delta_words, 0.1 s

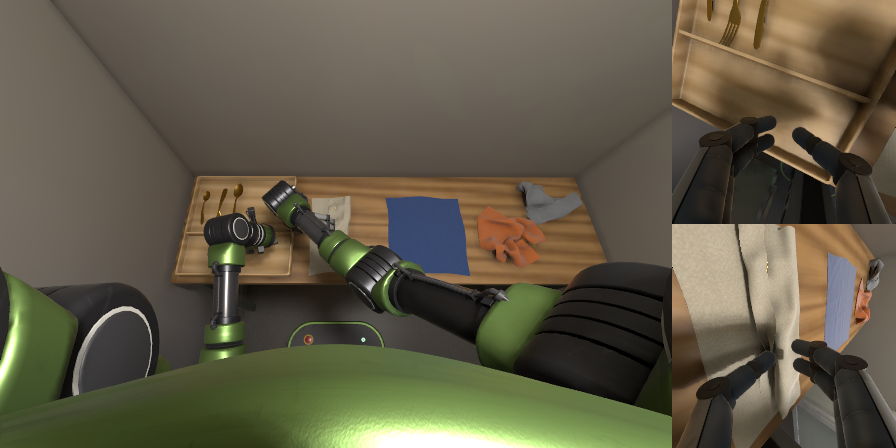R -27 869 370, 74 68 0, 68 -74 0, 18, tips 0 -18 146, 12 17 147, -12 17 147. L -235 820 291, -28 95 12, 93 24 27, 18, tips 0 18 145, 12 -17 146, -12 -17 147. Base. Head 0 66. Camera 916, 0 91 41, 100 0 0

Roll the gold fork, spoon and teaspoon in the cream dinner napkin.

R left 8 up 12 away 16 tipleft 10 open 1t500500500i500500500m500500500 L right 39 down 4 near 10 tipnear 3 cw 4 tipright 5 close 1t500500500i500500500m500500500 B500500500 E500500
